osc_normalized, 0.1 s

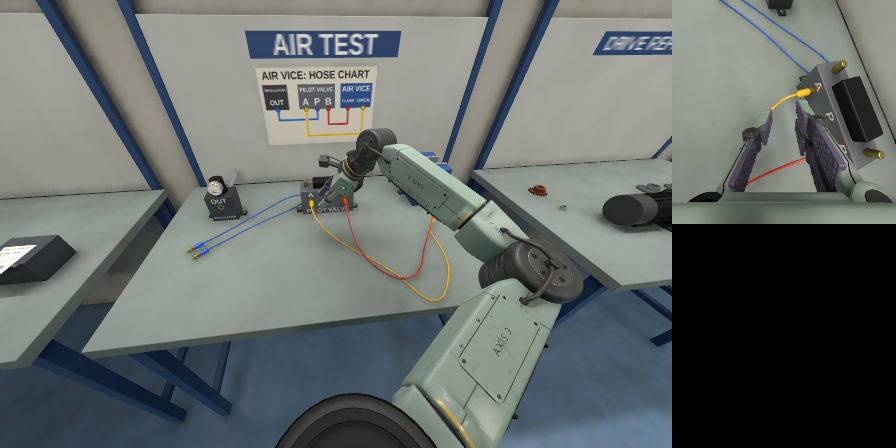R 798 162 130, 23 56 -80, 97 -2 26, 30. Base. Head 11 40. Camera 239 16 512, 75 15 -64, 20 -98 0

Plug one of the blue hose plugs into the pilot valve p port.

[-0.048, 0.124, -0.009, 0.007, 0.001, 0.115, 0.50, 0.000, 0.000, 0.000, 0.000, 0.000]
